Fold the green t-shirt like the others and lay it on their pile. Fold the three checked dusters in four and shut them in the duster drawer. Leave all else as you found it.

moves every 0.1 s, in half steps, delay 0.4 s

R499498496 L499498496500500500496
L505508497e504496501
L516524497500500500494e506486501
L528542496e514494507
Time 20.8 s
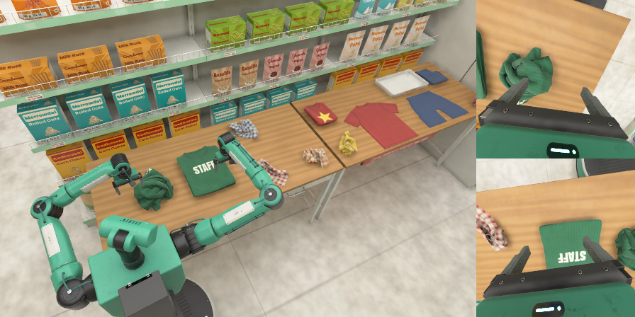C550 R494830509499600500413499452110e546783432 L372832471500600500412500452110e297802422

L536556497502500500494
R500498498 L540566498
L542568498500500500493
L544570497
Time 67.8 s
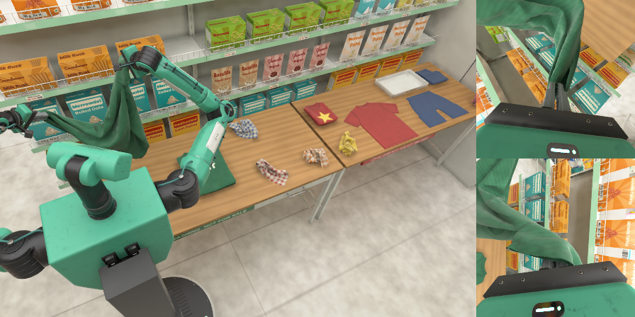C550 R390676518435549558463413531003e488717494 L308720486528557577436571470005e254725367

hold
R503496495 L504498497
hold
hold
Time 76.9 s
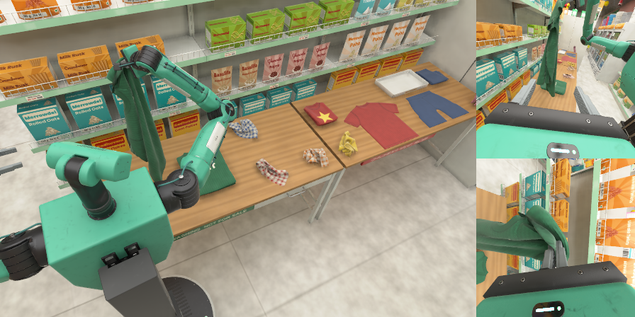C550 R390676518435549558463413532003e489716494 L297729439579517559560500420080e253734314

hold
hold
hold
hold
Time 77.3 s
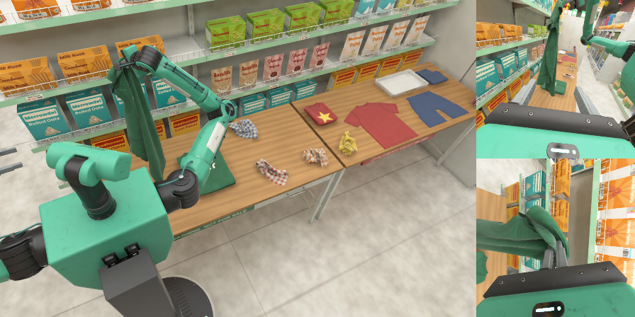C550 R390676518435549558463413532003e489716494 L297729439579517559560500420080e253734314

hold
hold
hold
hold
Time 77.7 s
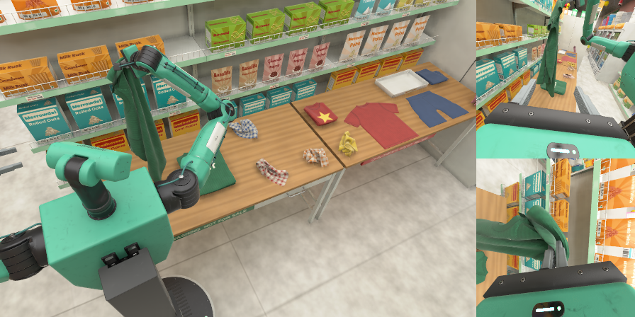C550 R390676518435549558463413532003e489716494 L297729439579517559560500420080e253734314

hold
hold
hold
hold
hold
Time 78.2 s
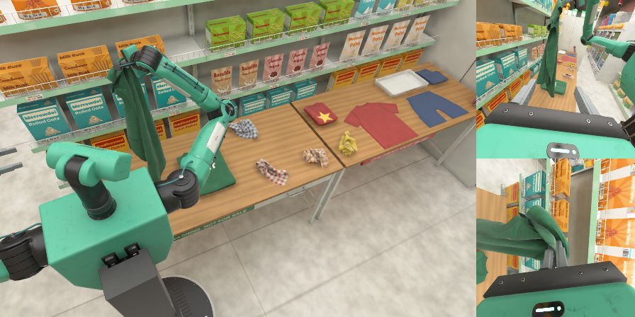C550 R390676518435549558463413532003e489716494 L297729439579517559560500420080e253734314

hold
hold
hold
hold
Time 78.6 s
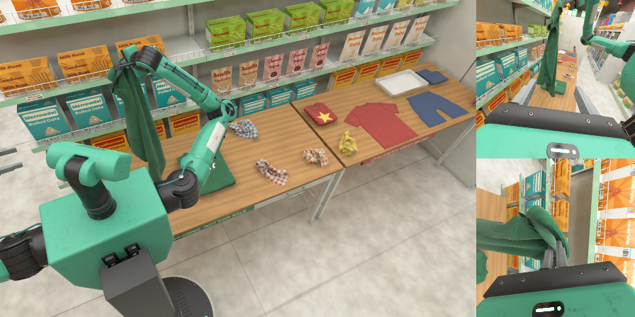C550 R390676518435549558463413532003e489716494 L297729439579517559560500420080e253734314

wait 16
R501498494500498500500 L509504504500502498500
R500498488 L516512511500506498503
R499498484500496500500 L525522522502510498500e494524542
R496498482500494500500 L530526527502514498494
R496498482500494500500 L532526528502514498500
R496498480500494502500 L532526528501514496500
R496498478500494502500 L532530528501514496500
R498498478500494500500 L532530528502512498500
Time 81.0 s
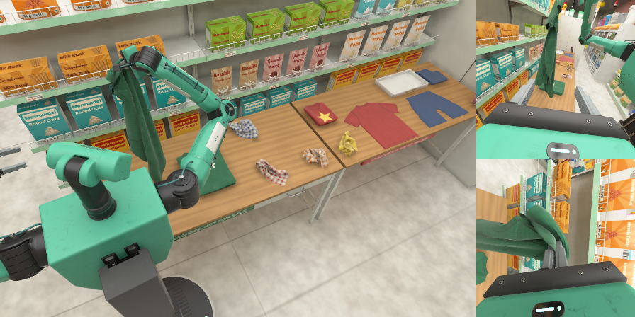C550 R389676516434549557462413531003e488716494 L299732442581516556557500418083e253736319

R498496480500494500500 L532530528502514498500
R498496480500494500500 L532528528501514496496
R496498480500494500500 L533530530501514496500
R496498480500494500500 L533530530502512498500
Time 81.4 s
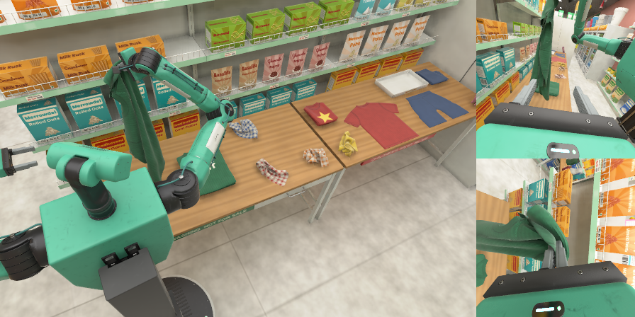C550 R388676513431549554461413530003e488717494 L306738448587513547547499412077e253744330

R496496480500494502500 L530528529502512498500
R498496478500494502500 L527526525502514498500
R496498478500494500500 L529528525502514498500e515520556
R496498478500494500500 L529530525501514496496e515518556
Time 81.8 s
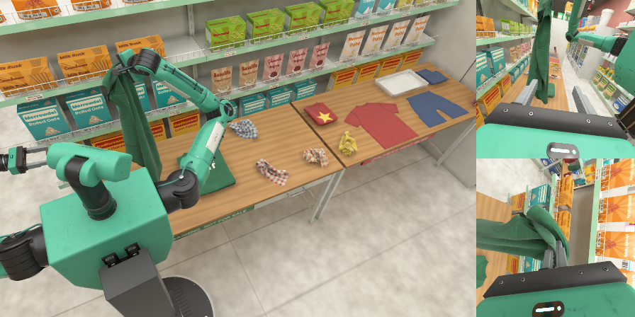C550 R387676509429549551459413528003e487717495 L312745455592510538538499407073e255751342

R496498478500496500500 L528530527501514496500e520522559
R496498478500496500500 L528528529502512498495
R496498478500494500500 L531528531502512498500
R495498476500494500500 L532528528502514498500
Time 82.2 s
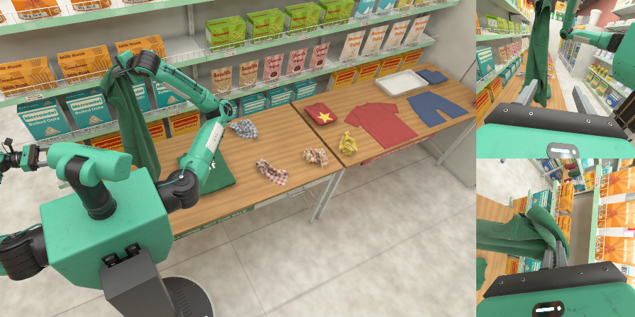C550 R386676506427549548459413526003e486717495 L317750461595508529529499404073e258756354

R495498476500494500500 L532528528500514498500
R496498478500494502500 L530528527501514496500
R496498478500494502500 L530528527501514496500
R496498478500494500500 L530528527502512498497
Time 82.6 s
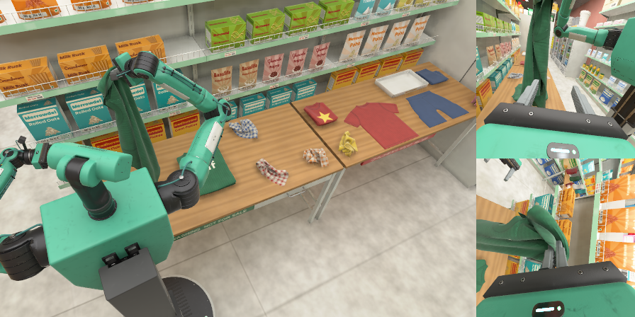C550 R384676502426549545458413525003e485717495 L323757467598505520520499402068e262761365

R494496479500494500500 L527524523502512498500
R494496481 L522524518502510498500
R497496486500498500500 L517518513500508498500
R500498490500498500500 L512510508
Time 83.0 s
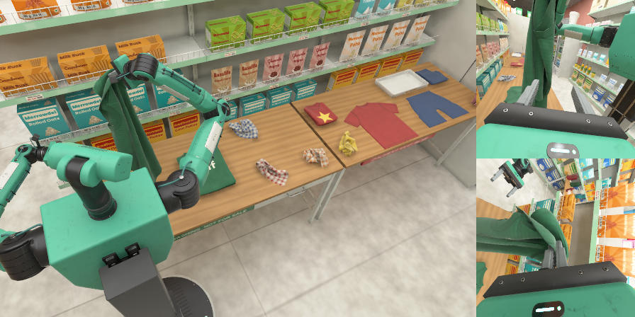C550 R383676497423549542457413523003e484717495 L331765475600502507507499400068e269765378

R500498492 L507504503500502500500
hold
hold
hold
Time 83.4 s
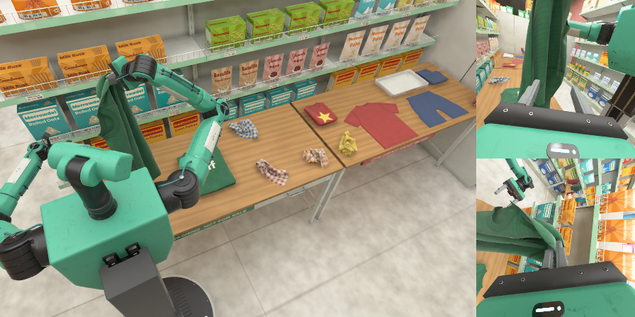C550 R382676494422549539456413522003e482716496 L335770480600500500500500400065e276767386

hold
hold
R499498496 L497498496
hold
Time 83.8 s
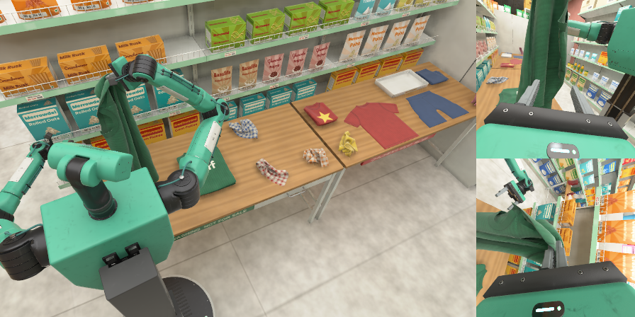C550 R382676494422549539456413522003e483717496 L336771480600500498498500400065e277767388

hold
hold
hold
hold
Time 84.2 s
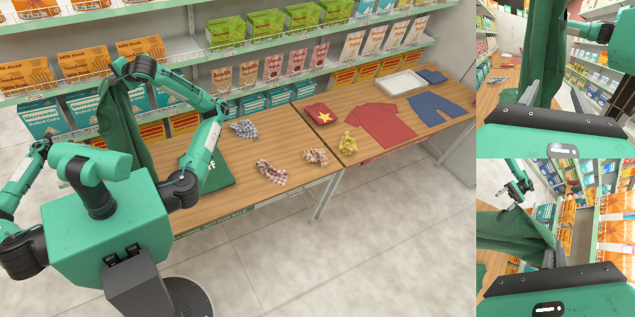C550 R382676494422549539456413522003e482717496 L336771480600500499499500400065e277767388

hold
hold
hold
hold
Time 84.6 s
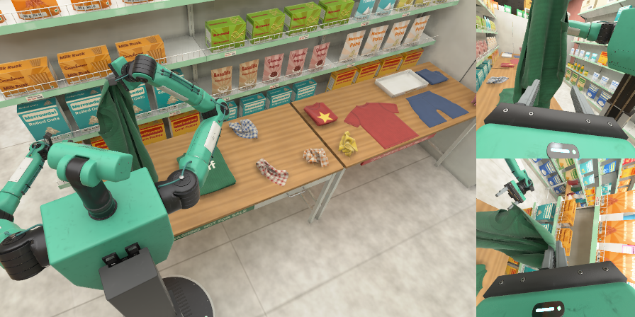C550 R381676494422549539456413522003e482717496 L336771480600500499499500400065e277767388

hold
hold
hold
hold
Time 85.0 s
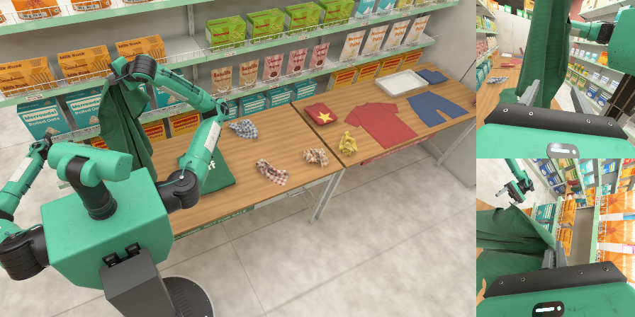C550 R381676494422549539456413522003e482717496 L336771480600500499499500400065e277767388

hold
hold
hold
hold
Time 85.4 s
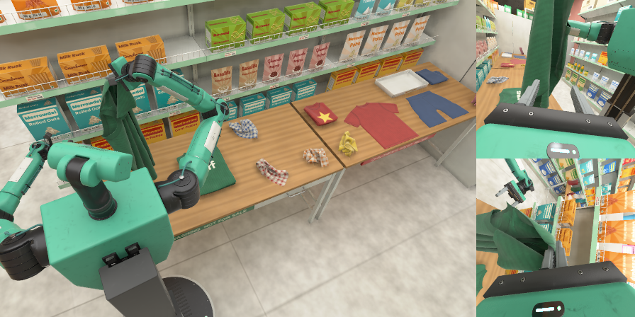C550 R381676494422549539456413522003e482717496 L336771480600500499499500400065e277767388

hold
hold
hold
hold
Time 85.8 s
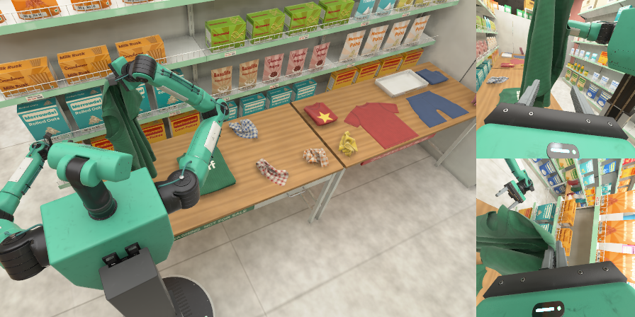C550 R381676494422549539456413522003e482717496 L336771480600500499499500400065e277767388

hold
hold
hold
hold
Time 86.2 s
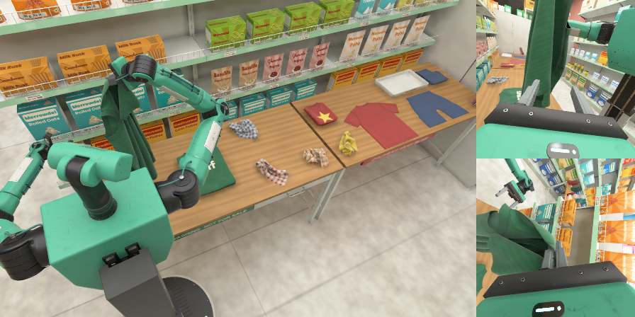C550 R381676494422549539456413522003e482717496 L336771480600500499499500400065e277767388

hold
hold
hold
hold
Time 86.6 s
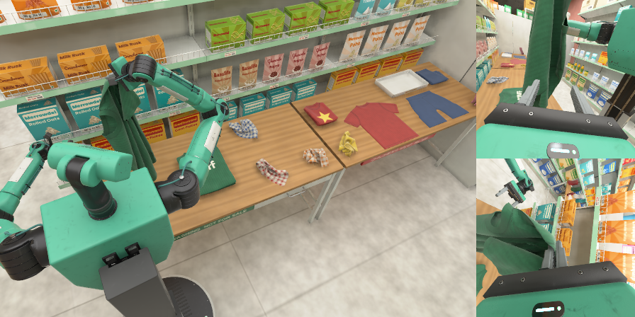C550 R381676494422549539456413522003e482717496 L336771480600500499499500400065e277767388

hold
hold
hold
hold
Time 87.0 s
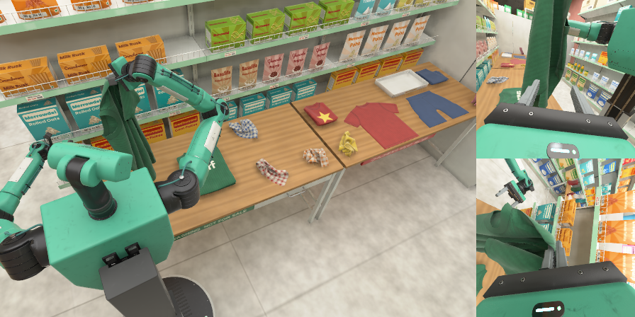C550 R381676494422549539456413522003e482717496 L336771480600500499499500400065e277767388

hold
hold
hold
hold
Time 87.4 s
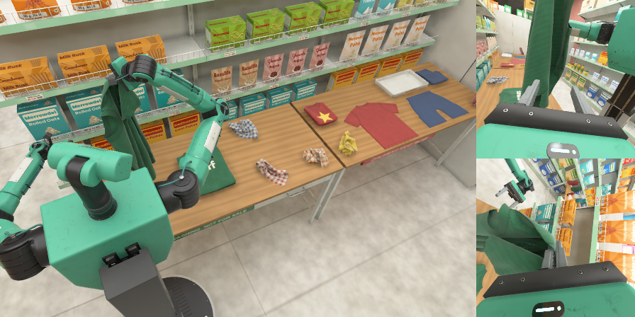C550 R381676494422549539456413522003e482717496 L336771480600500499499500400065e277767388

hold
hold
hold
hold
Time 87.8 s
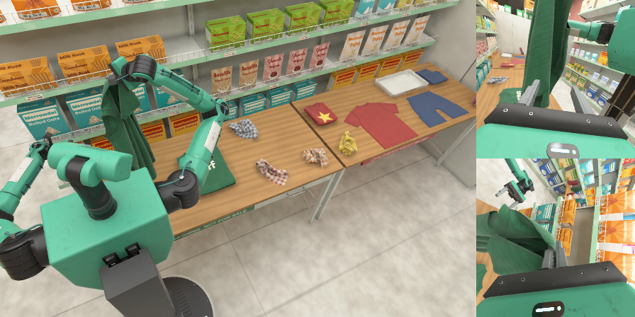C550 R381676494422549539456413522003e482717496 L336771480600500499499500400065e277767388

hold
hold
hold
hold
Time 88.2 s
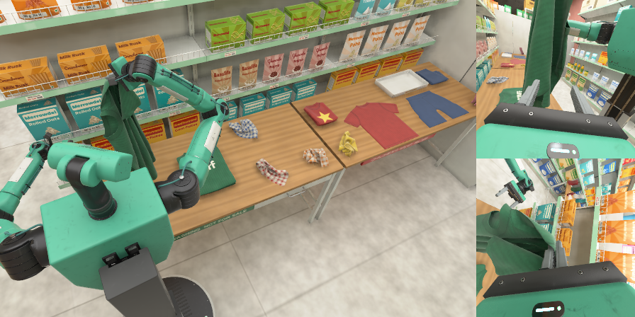C550 R381676494422549539456413522003e482717496 L336771480600500499499500400065e277767388

hold
hold
hold
hold
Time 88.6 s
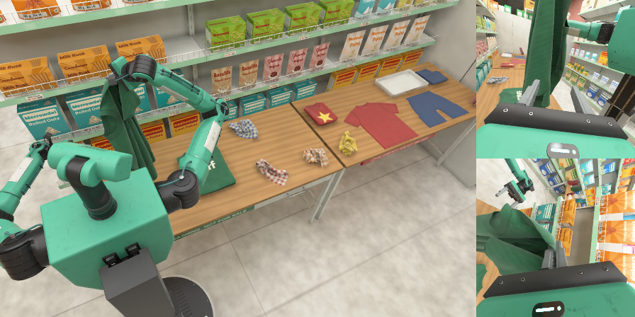C550 R381676494422549539456413522003e482717496 L336771480600500499499500400065e277767388

hold
hold
hold
hold
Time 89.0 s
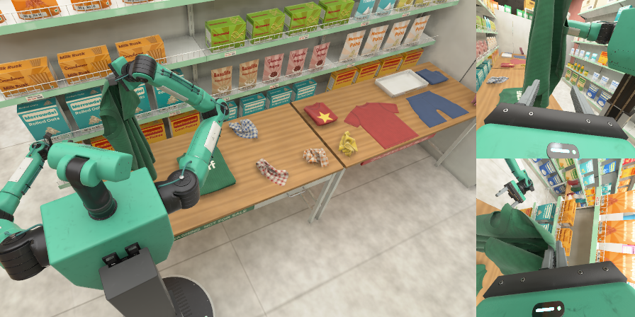C550 R381676494422549539456413522003e482717496 L336771480600500499499500400065e277767388

hold
hold
hold
hold
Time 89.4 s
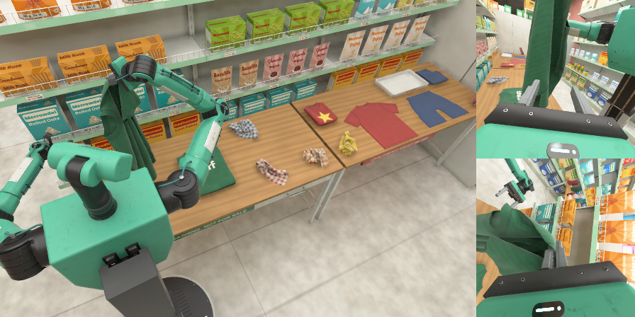C550 R381676494422549539456413522003e482717496 L336771480600500499499500400065e277767388

hold
hold
hold
L512498489502492500503
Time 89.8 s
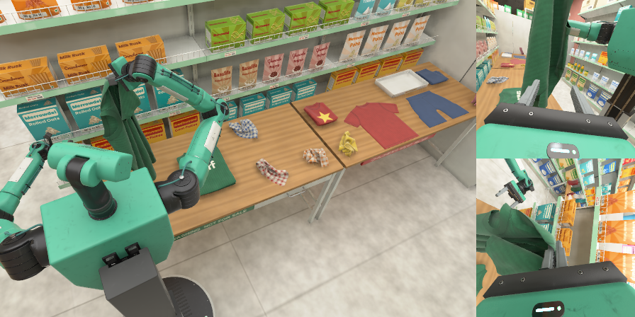C550 R381676494422549539456413522003e482717496 L336771480600500499499500400065e277767388

L527500482502484500500
L542502473500476500500
L549502470500470500494
L555504467500468500500e482520432
L555504467502468500500
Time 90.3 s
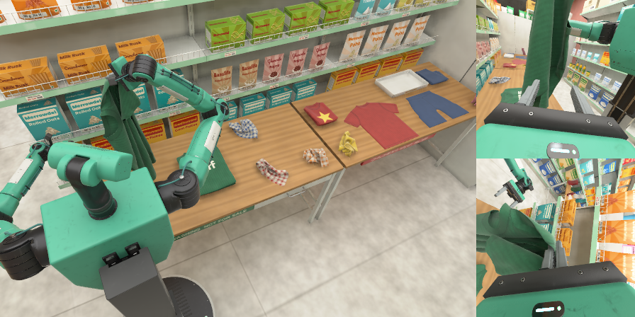C550 R381676494422549539456413522003e482717496 L337771479600500503503500400068e276768386

L553504467500468500500
L551506467500466500500
R500498498 L551504467502466500500
L550504465500468500500
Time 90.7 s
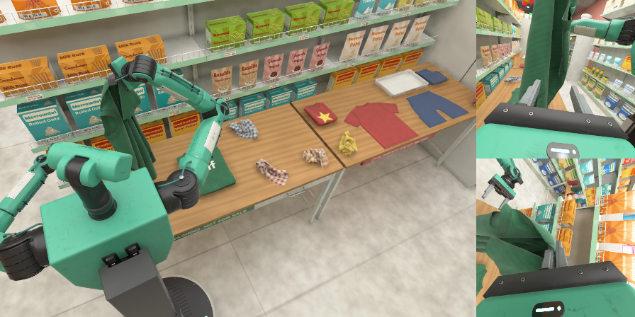C550 R381676493422549539456413522003e482717496 L347772474598500521521500402062e272773372

L545504469500472500503
L540502474502476500500
L531500480500480500495
L520498486500486500500
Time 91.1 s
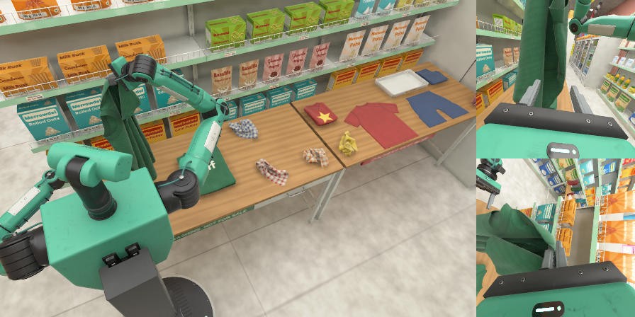C550 R381676494422549539456413522003e482717496 L360773467588500547547501412062e270776359

L511498492
L503498495
hold
hold
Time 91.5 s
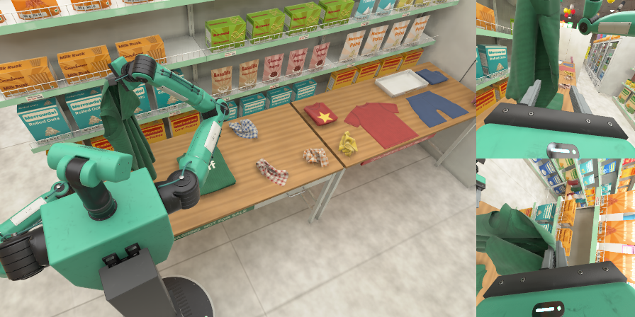C550 R381676494422549539456413522003e482717496 L367774462580500561561501420060e268775354

hold
hold
hold
hold
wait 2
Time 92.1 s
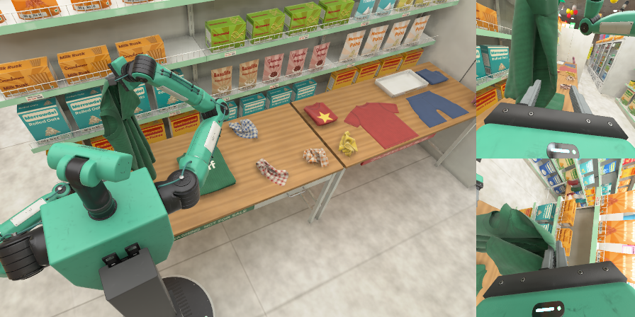C550 R381676494422549539456413522003e482717496 L368774461578500563563501422060e267775354

hold
hold
hold
hold
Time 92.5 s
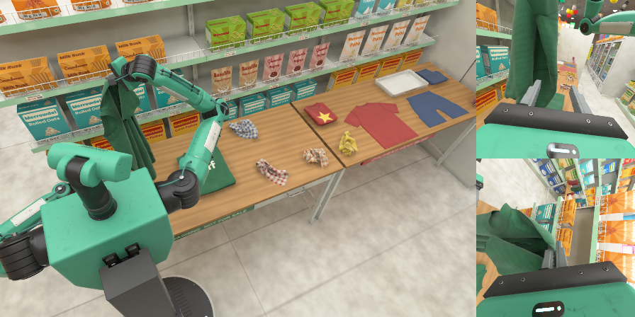C550 R381676494422549539456413522003e482717496 L368774462578500563563501422060e267775354

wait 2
L504498499
L511498506
L522496516500500500503
L532496526
L540496535500498498494
L544498536
L544498534
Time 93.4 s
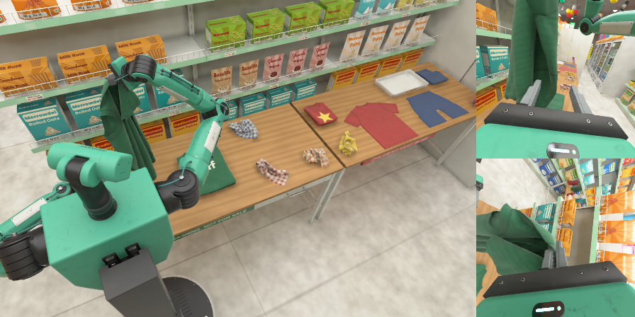C550 R381676494422549539456413522003e482717496 L368774462578500563563501422060e268774356

L539498531
L532500526
L526498517
L517498513
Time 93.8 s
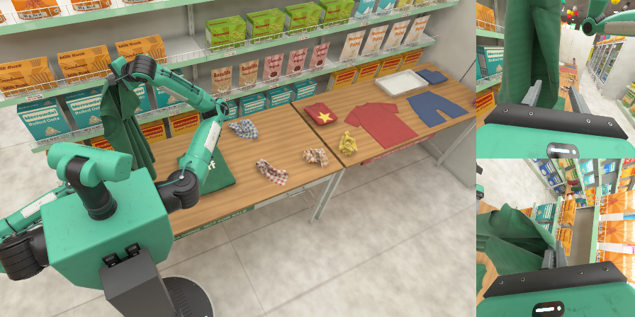C550 R381676494422549539456413522003e482717496 L375773468578499563563500422057e271774367

L509498504
hold
hold
hold
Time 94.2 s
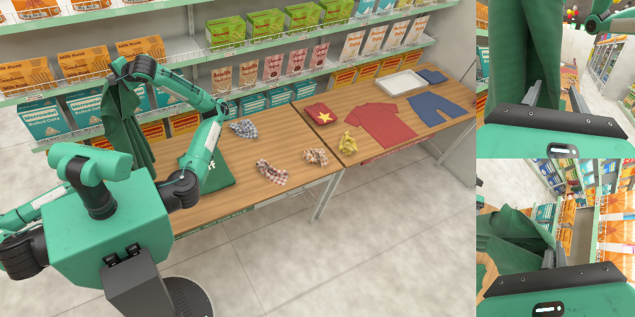C550 R381676494422549539456413522003e482717496 L383773475578499563563500422057e274772377

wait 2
L500498498500500500460
L500498498500500500460
L499498496500500500460
L499498496500500500464
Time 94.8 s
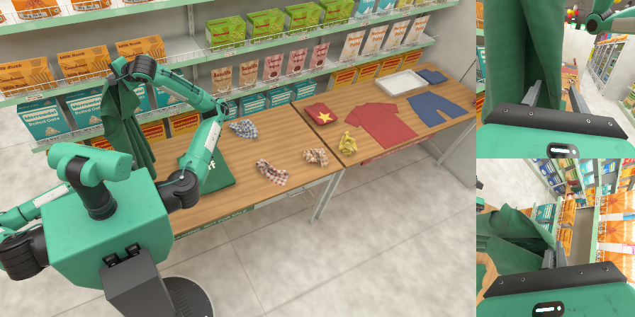C550 R381676494422549539456413522003e482717496 L385773477578499563563500422057e274772379

hold
hold
hold
hold
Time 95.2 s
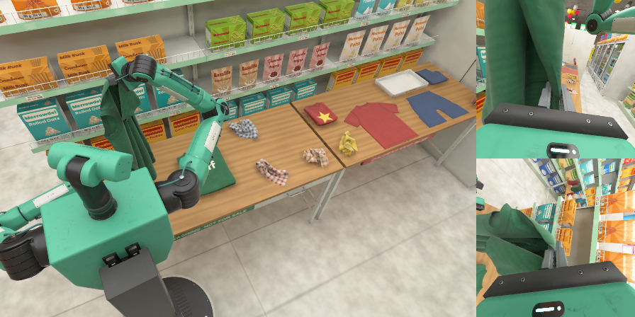C550 R381676494422549539456413522003e482717496 L385773477578499563563500422017e274772379

hold
hold
hold
hold
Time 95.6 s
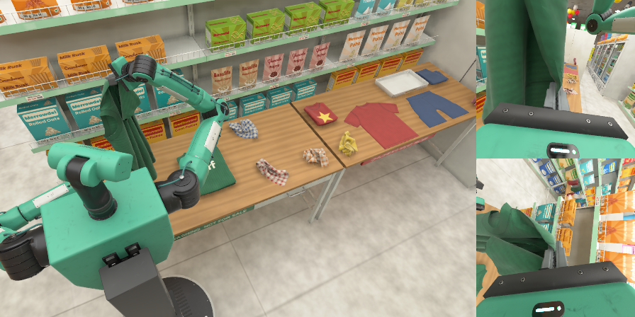C550 R381676494422549539456413522003e482717496 L385773477578499563563500422003e274772379

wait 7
Le505510497
Le509516494
L501498496e513522491
Le518534486
Le527548480
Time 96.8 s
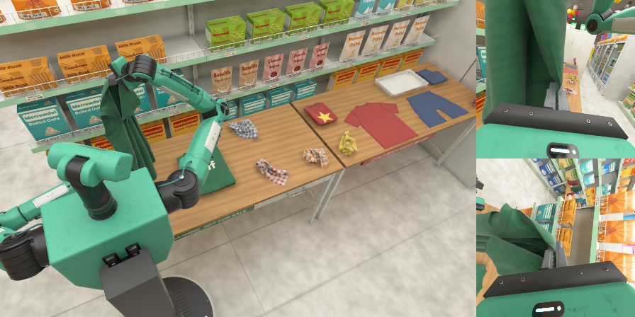C550 R381676494422549539456413522003e482717496 L385773477578499563563500422003e274772379

R501500504 L494494501499498504500e520534486
R503506514500502500500 L485486509500498510500e508508498
R504514530500506500500 L473476520500496518500e497492507
R502520542500508498500 L461468528501492524500e492482512
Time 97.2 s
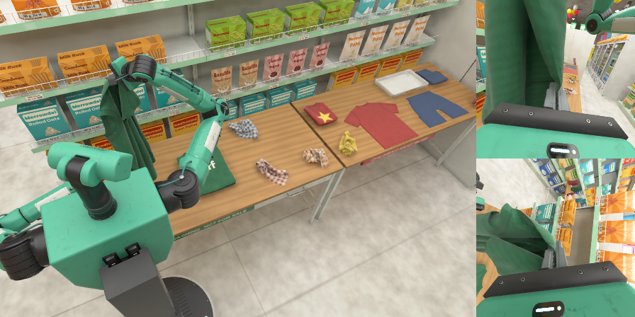C550 R381676494422549539456413522003e482717496 L385773477578499563563500422003e276775377

R503524546500510498500 L451466532500490529500
R503524546500510500500 L449466533500492531500
R503524546500510500500 L451466530500492529500
R505524546500510498500 L449466533500492529500
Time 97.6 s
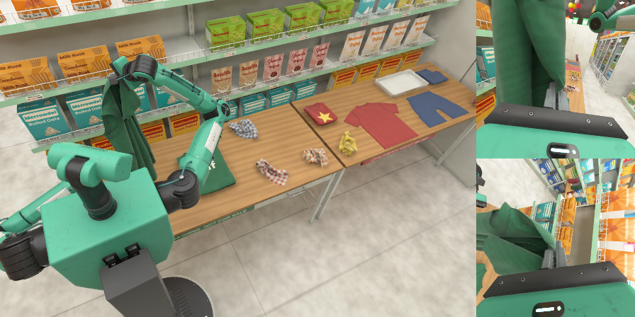C550 R382678498423549540456413523003e484718495 L381771480576505564564505423003e278779375

R504524542500508498500 L449466531500492531500
R502522542500508500500 L447464531502492530500
R503522544500510500500 L447464531502490528500
R503522544500510498500 L449464531500490529500
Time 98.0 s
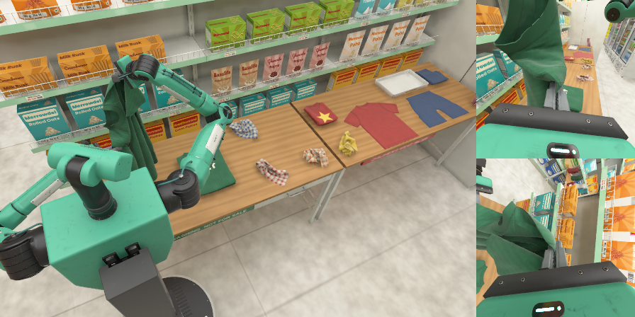C550 R382684509426550545457414527003e486722495 L371764487569521569566518427003e275772379

R503524546500510498500 L449464531500492529500e487438529
R503524546500510498500 L447466533500492531500
R505524546500510500500 L447464533500492531500
R503524544500508500500 L449464533500492529500
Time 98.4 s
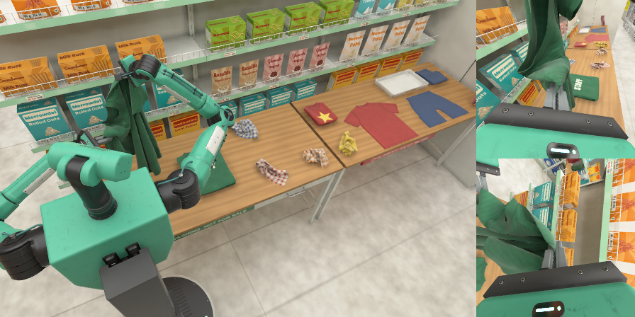C550 R383689519430551549458414530003e488726494 L360757495559535573565533432003e271761384

R503524546500510498500e500508500 L449464533500492529500
R504524548500510498500 L447464533500492529500
R505524548500510500500 L447464533500492531500
R504526548500508500500 L447462533502490530500
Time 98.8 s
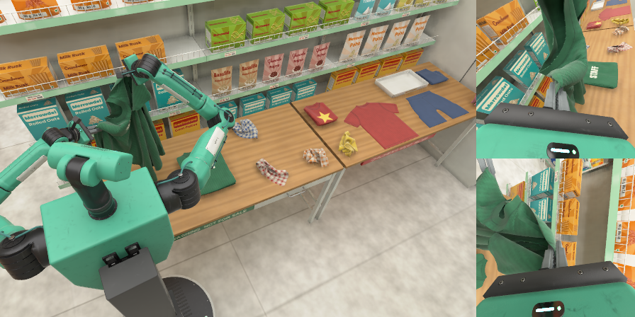C550 R384695530434552554459415533003e488728494 L349750503545547576560547435003e269749390

R503524546500508498500 L447462533502490528500
R505524546500510498500 L445462531500492529500
R505524546500510498500 L447462529500492531500
R503524544500510500500 L449462529500492531500
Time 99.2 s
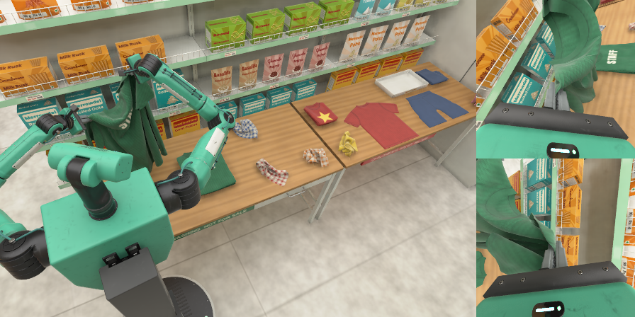C550 R385701541438554558461416537003e489730494 L337743511530555578552559438003e269738395

R503524544500510500500 L447460529500492529500
R503524544500510498500 L447458529502490528500
R503524544500510498500 L447458529502490528500
R502524542500510500500e486502503 L447460529500492531500
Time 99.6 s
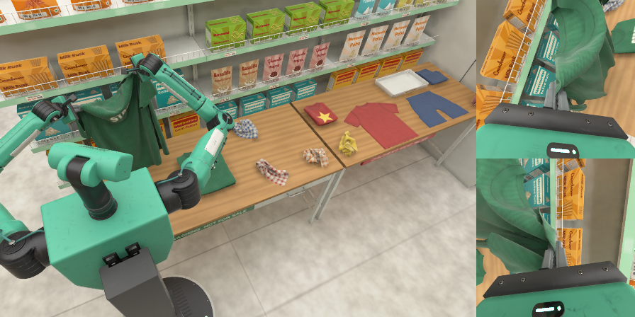C550 R386707553443555561463416540003e487732494 L326735519512560579542569441003e271727400

R504522540500508500500 L450464526500492529500
R503518536500508498500 L456466523501492524500
R501514526500506498500 L467472517502494518500
R502508518500504500500 L474478511501496514500
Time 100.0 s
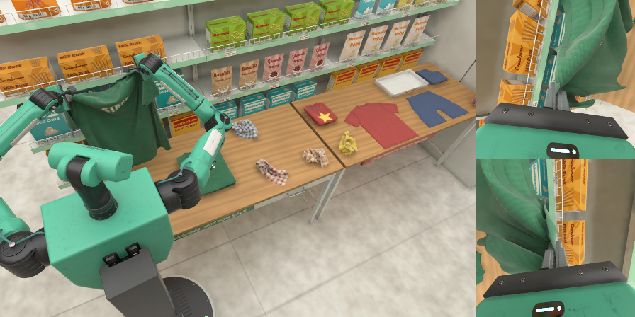C550 R387713563448556565465417543003e485734494 L315727526494560579530577444003e274718404

R502504510 L483486505500498510500
L494492499
hold
L499498494502500500500
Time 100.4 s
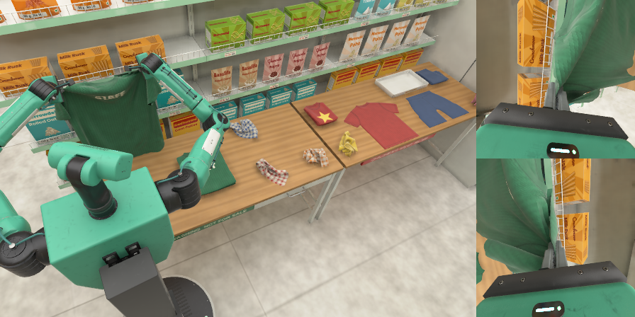C550 R387718572452557567467418546003e483734495 L306721532479558579519581445003e277711407

hold
hold
hold
hold
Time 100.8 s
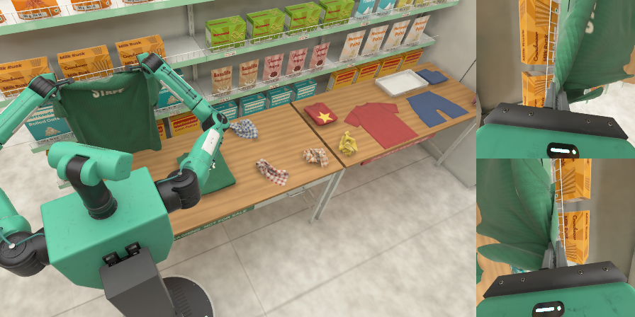C550 R387719574452557567467418546003e482735495 L303719533476557578516582445003e278710408

R499496494
R499494494
hold
hold
